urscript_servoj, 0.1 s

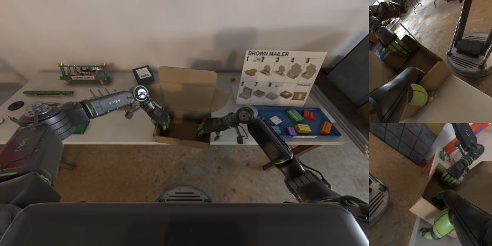R joints 21 34 -28 107 70 -78 -45, 396 -118 737, 1 7 -100, 15 99 7, 64, tips 15 7 124, 21 87 126, 3 86 126, -12 87 122, -26 81 111. L joints 69 35 -88 79 -75 68 103, 460 135 721, 4 13 -99, 39 91 13, 4, tips 17 -40 124, 22 -60 122, 4 -57 123, -12 -56 120, -28 -61 109. Torso joints 340. Base. Head 0 55. Camera 92 0 1298, 57 0 -82, 0 -100 0
servoj([0.3666, 0.5902, -0.4973, 1.8715, 1.2287, -1.3625, -0.7896]) # right
rq_move(85) # right
set_thumb([0.015, 0.007, 0.124]) # right
set_index([0.021, 0.087, 0.126]) # right
set_middle([0.003, 0.086, 0.126]) # right
set_ring([-0.012, 0.087, 0.122]) # right
set_little([-0.026, 0.081, 0.111]) # right
servoj([1.2056, 0.6165, -1.5442, 1.3734, -1.3109, 1.1892, 1.7982]) # left
rq_move(245) # left
set_thumb([0.017, -0.040, 0.124]) # left
set_index([0.022, -0.060, 0.122]) # left
set_middle([0.004, -0.057, 0.123]) # left
set_ring([-0.012, -0.056, 0.120]) # left
set_little([-0.028, -0.061, 0.109]) # left
set_torso([0.340])
set_base([0.000, 0.000, 0.0000])
set_head([0.0015, 0.9601])

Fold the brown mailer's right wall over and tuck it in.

servoj([0.3877, 0.5833, -0.5269, 1.8637, 1.1873, -1.3843, -0.7658]) # right
rq_move(90) # right
set_thumb([0.015, 0.008, 0.124]) # right
set_index([0.020, 0.085, 0.126]) # right
set_middle([0.003, 0.085, 0.126]) # right
set_ring([-0.013, 0.087, 0.122]) # right
set_little([-0.026, 0.085, 0.110]) # right
servoj([1.1969, 0.6117, -1.5505, 1.3598, -1.3167, 1.1872, 1.7869]) # left
rq_move(255) # left
set_thumb([0.015, -0.067, 0.112]) # left
set_index([0.021, -0.045, 0.117]) # left
set_middle([0.004, -0.059, 0.124]) # left
set_little([-0.028, -0.062, 0.109]) # left
set_base([0.000, 0.000, -0.0002])
set_head([0.0002, 0.9595])
